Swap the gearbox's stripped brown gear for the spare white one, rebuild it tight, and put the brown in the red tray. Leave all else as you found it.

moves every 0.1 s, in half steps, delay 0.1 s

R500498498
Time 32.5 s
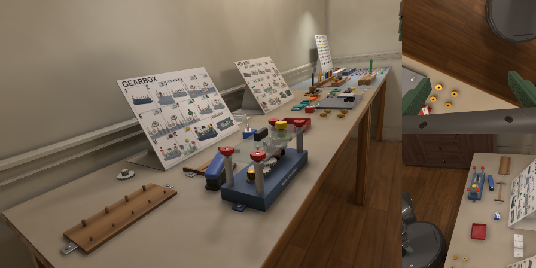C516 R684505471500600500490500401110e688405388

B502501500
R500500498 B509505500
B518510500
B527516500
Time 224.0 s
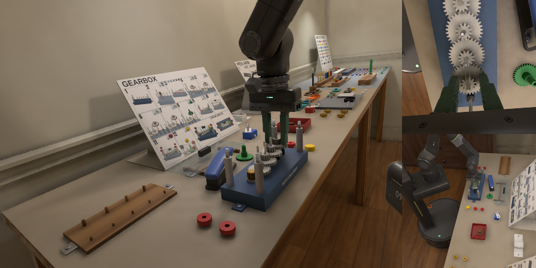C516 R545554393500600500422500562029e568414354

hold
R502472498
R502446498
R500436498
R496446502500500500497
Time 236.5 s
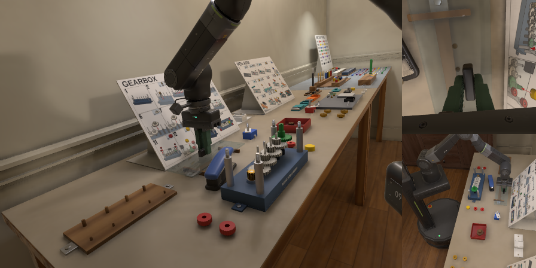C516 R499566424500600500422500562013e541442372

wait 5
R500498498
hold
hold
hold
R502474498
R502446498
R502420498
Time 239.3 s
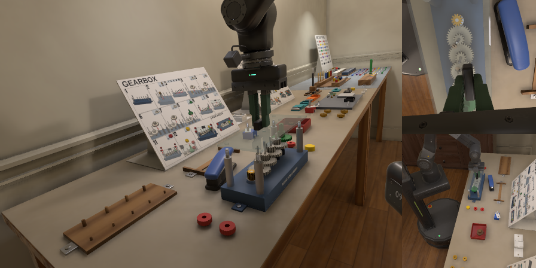C516 R535539386500600500422500562013e574409342

hold
R500500498
R500502498
R502506498
R502508498
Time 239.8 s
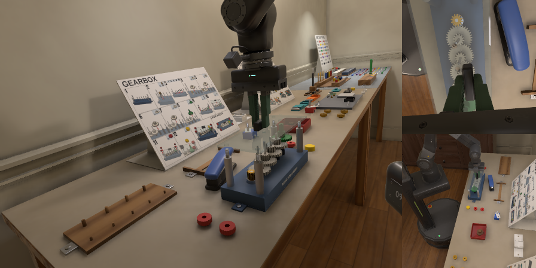C516 R535540386500600500422500562013e573409343

R502510500
R502510500
R502510498
R500510498
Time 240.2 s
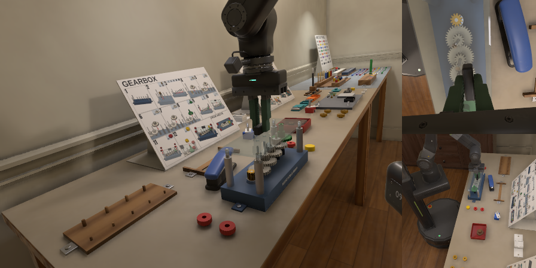C516 R535543386500600500422500562013e572410344

R500510498
R502510500
R502508498
R502504498
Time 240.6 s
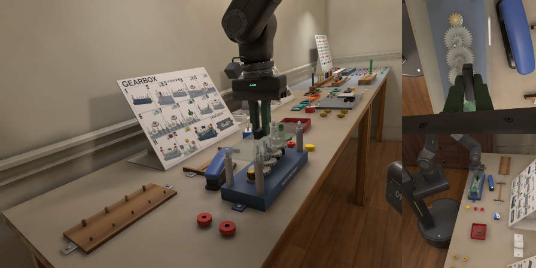C516 R535545386500600500422500562013e570411345

R502502498500500500515
hold
hold
hold
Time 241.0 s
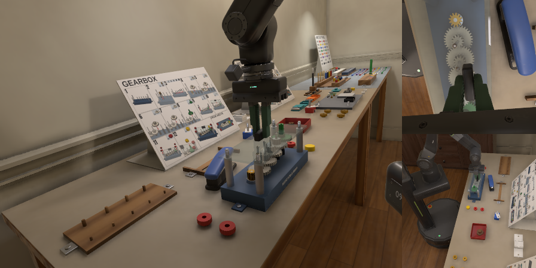C516 R535546386500600500422500562013e569411345

hold
hold
R500500500
hold
hold
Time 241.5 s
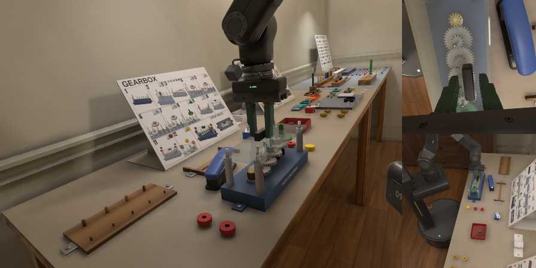C516 R535546386500600500422500562028e569411345

R502494498500498500500
R500474496500492500500
R497454490502482500510
R487450471502464500500
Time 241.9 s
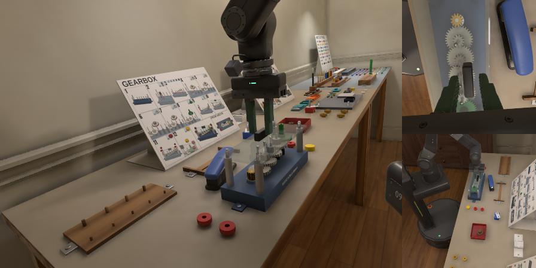C516 R534542386500600500419500559028e570410344

R475458450500448500500
R462474430500440500500
R452492413500440500500
R450508405498440500500
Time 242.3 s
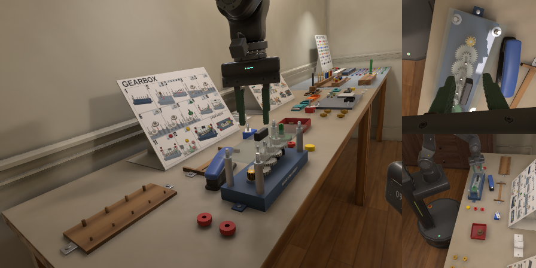C516 R528535374500600501403500524038e576407336

R450518405498440500500
R450528407498440500500
R452538411498440500500
R457552420500442500500
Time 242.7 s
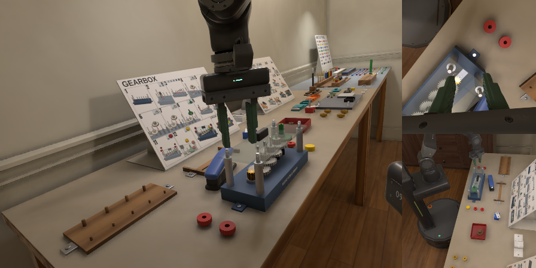C516 R517540354500600500402500479038e570408329

R463564432500442502500
R470574447498440502500
R480580462498442500500
R490576477498448500500
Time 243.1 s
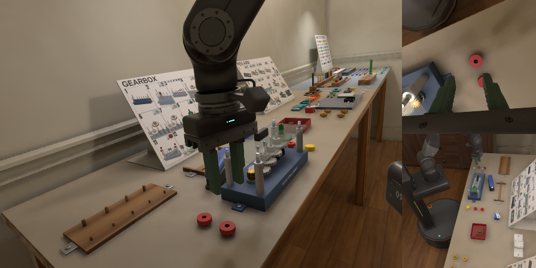C516 R509554340500600500420500439038e556414323

R495562490498458500500
R500536496500476500500
hold
hold
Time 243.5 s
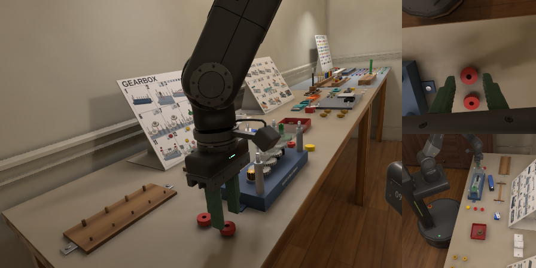C516 R508565338501600500438501421038e544422321

R502498502
hold
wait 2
R502500502
hold
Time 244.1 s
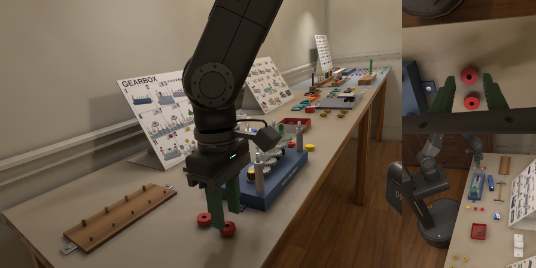C516 R508565338500600500438500422038e544422321

hold
hold
R502512500
R500526500
R500528500
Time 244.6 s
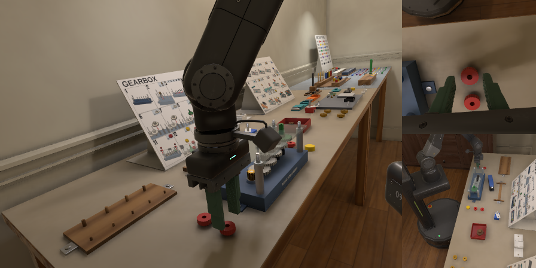C516 R508566338500600500438500422038e543423322

R502518500
R504510500
R502504500
hold
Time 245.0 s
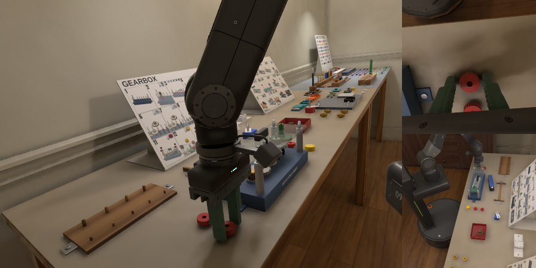C516 R508571338501600500438501422038e539426322

hold
R502498500500500502478
hold
hold
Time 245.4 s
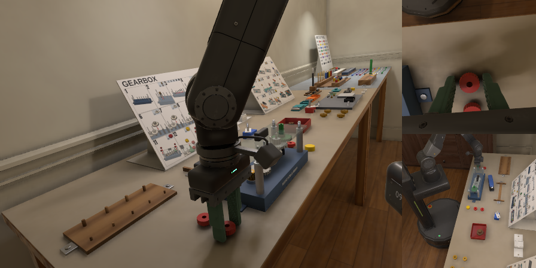C516 R508571338500600500438500422038e539426322

hold
hold
hold
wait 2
R502478500500492500500
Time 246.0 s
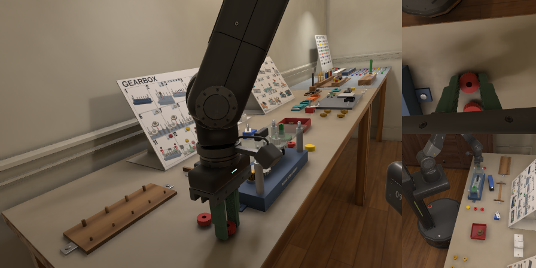C516 R508571338500600500438500422026e539426322

R502456500500478500500
R502442502500446500500
R502440502500412500500
R504438502500396500500
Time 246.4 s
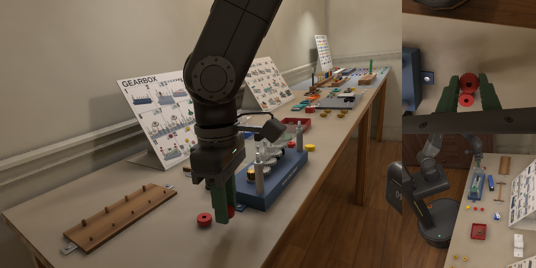C516 R508562339500600500463500407026e545421322

R506438503500392500500
R509438507500392500500
R511440511500392500500
R518444514500392500500
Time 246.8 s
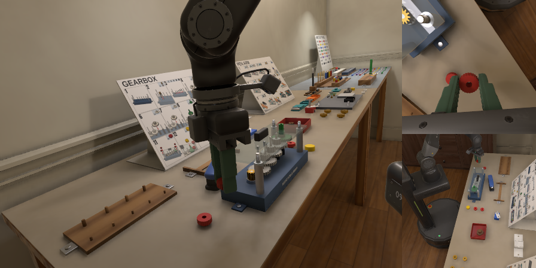C516 R509548340499600500541500409026e557414322

R522446520502392500500
R529452525502392500500
R533460531500392500500
R538472536500392500500
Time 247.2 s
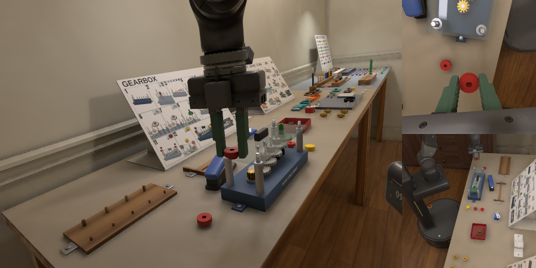C516 R514538344499600500594500466026e569408323

R542484540502392500500
R542498540502392500500
R540510538500394500500
R531526527500404500500
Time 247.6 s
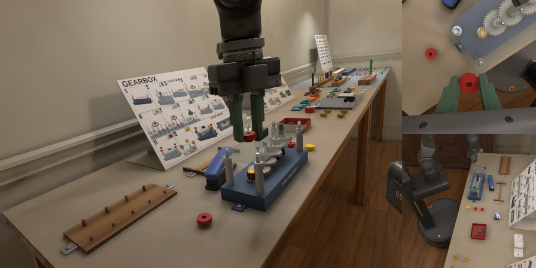C516 R523535353500600500590501544026e576406326

R518536516502420500500
R507526505502452500500
R502510502
R502500500
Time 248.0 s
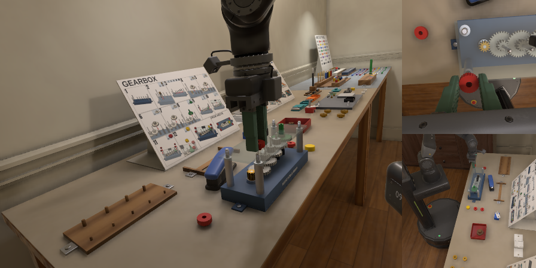C516 R526541356500600500560500580026e573407329

hold
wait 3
R500500498
hold
hold
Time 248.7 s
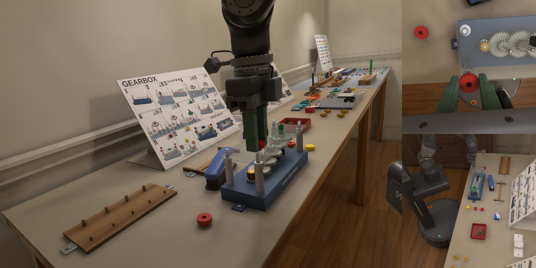C516 R526541356500600500560500580026e573407329

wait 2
R502502500
R502504500
R502508500
R502510500
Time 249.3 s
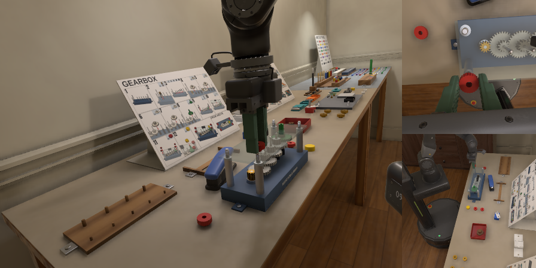C516 R526542356500600500560500580026e572407329

R500510500
R500510500
R500514500
hold
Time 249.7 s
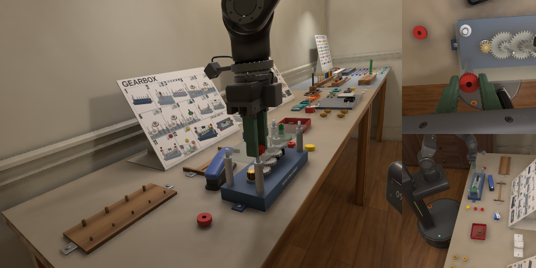C516 R526544356500600500560500580026e570408329

hold
hold
R502500502500548500500
R502500500500598500500
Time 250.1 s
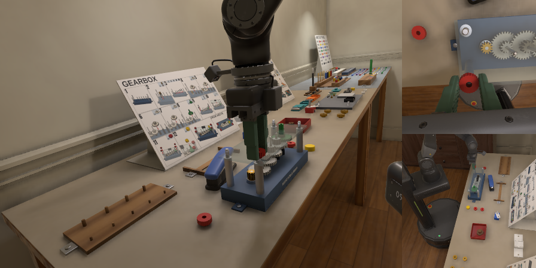C516 R526545355500600500563500578026e569408329

R502500500500620500500
R502500500500620500500
R502500500500620500500
R502500500500620500500
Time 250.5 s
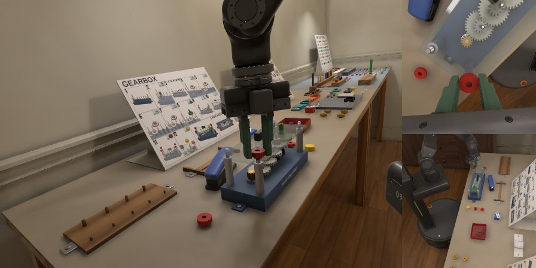C516 R526545355500600500600500502026e569408329

R502500500500620500500
R502500500500620500500
R502500500500620500500
R502500500500620500500
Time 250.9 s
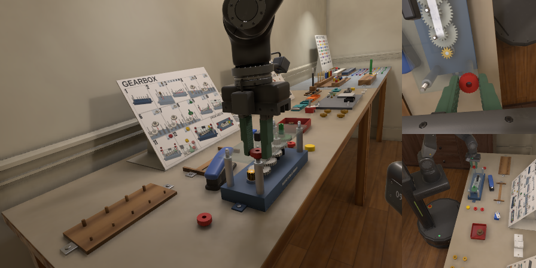C516 R526545355500600500564500424026e569408329

R502500500500620500500
R502500500500620500500
R502500500500620500500
R502500500500620500500
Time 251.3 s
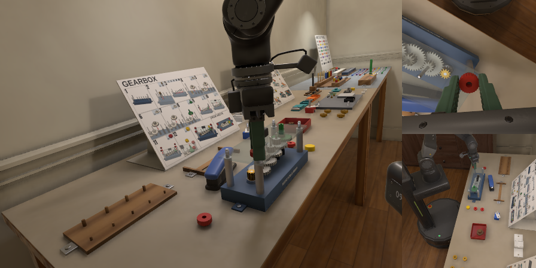C516 R526545355500600500481500402026e569408329

R502500502500620500500
R502500502500620500500
R502500502500620500500
R502500502500620500500
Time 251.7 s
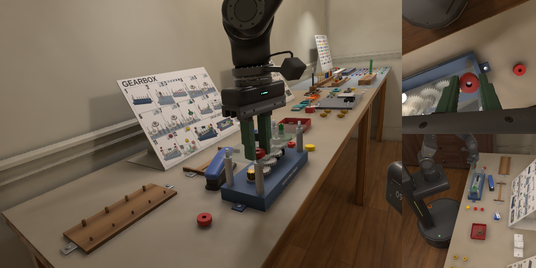C516 R526545355500600500412500453026e569408329

R502500502500620500500
R502500502500620500500
R502500502500620500500
R502500502500620500500
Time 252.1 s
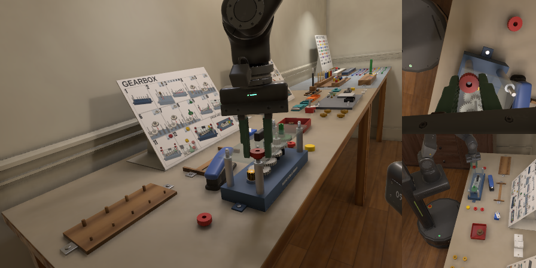C516 R526545355500600500408500539026e569408329

R502500502500620500500
R502500502500612500515
R502500502500576500509
R502500502500536500500
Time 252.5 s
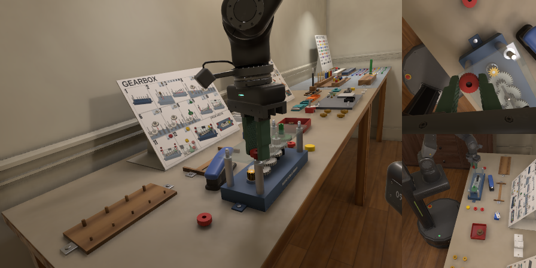C516 R526545355500600500466500594026e569408329

R502500502500512500500
hold
hold
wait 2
R502498498500452500500
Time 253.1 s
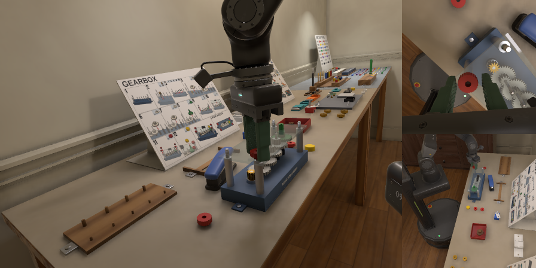C516 R526545356500600500475500597035e569409330

R502498498500402500500
R502500500500382500500
R502500500500380500500
R502500500500380500500
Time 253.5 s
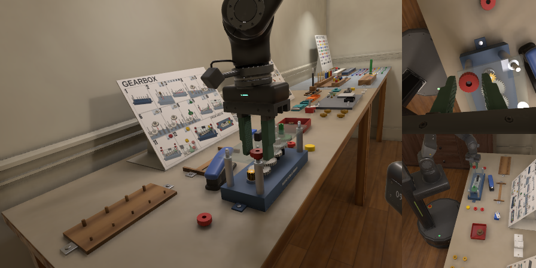C516 R526545356500600500427500568035e569409330

R500498500500380500500
R500498500500380500500
R502498500500380500500
R502500498500380500500
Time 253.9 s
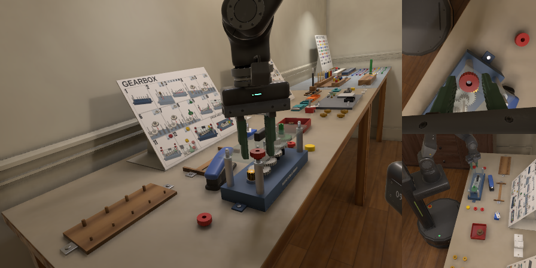C516 R526545356500600500401500486035e569409329

R502500498500380500500
R500498500500380500500
R500498500500380500500
R502498500500380500500
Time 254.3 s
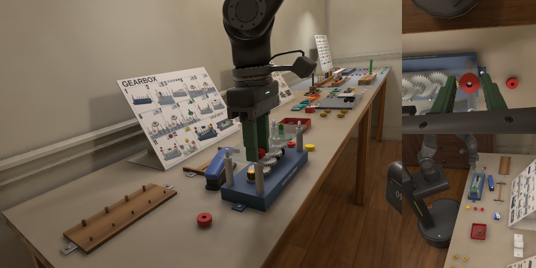C516 R526545355500600500449500414035e569408329

R502500500500380500500
R502500500500380500500
R500500500500380500500
R502498500500380500500
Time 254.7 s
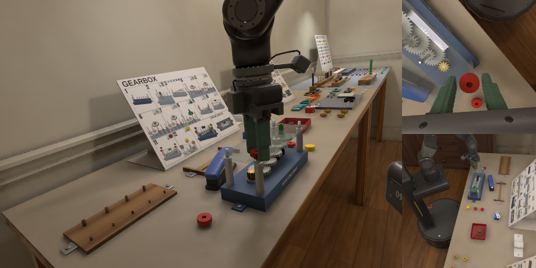C516 R526545356500600500535500406035e569408329

R502498500500382500500
R502498500500382500500
R500500500500380500500
R500500500500380500500
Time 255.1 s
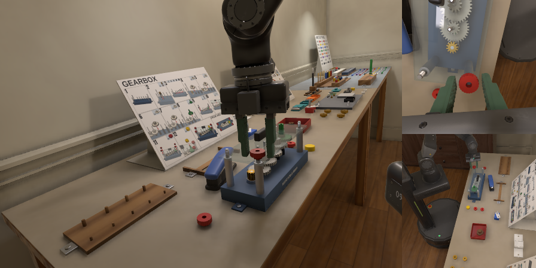C516 R526545356500600500595500467035e569408330

R502498498500380500500
R502498498500380502500
R502498500500386502480
R502500500500424500500
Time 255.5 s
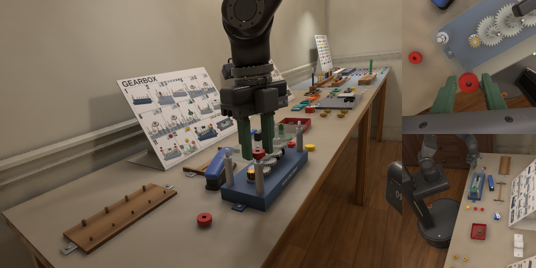C516 R526545355500600500585500553035e569408329

R502500500500464500500
R500500500500488500500
hold
hold
